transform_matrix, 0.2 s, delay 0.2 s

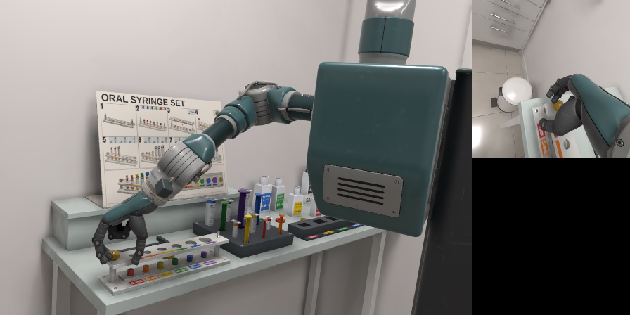R 475 106 77, 0 1 -100, 83 56 1, 41, tips 15 16 125, 24 75 125, 7 69 124, -10 40 66, -22 39 59. Base. Camera -85 645 411, 50 -85 -15, -85 -51 10
matrix: -0.559 0.829 0.004 0.475 0.829 0.559 0.008 0.106 0.005 0.008 -1.000 0.077; gripper: 0.041; thumb: 0.015 0.016 0.125; index: 0.024 0.075 0.125; middle: 0.007 0.069 0.124; ring: -0.010 0.040 0.066; little: -0.022 0.039 0.059
base: 0.000 0.000 0.000

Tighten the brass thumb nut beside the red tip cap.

matrix: -0.553 0.833 0.004 0.503 0.833 0.553 0.006 0.096 0.002 0.007 -1.000 0.076; thumb: 0.015 0.019 0.125; index: 0.024 0.076 0.126; middle: 0.007 0.076 0.126; little: -0.021 0.039 0.059
base: 0.001 0.000 -0.002
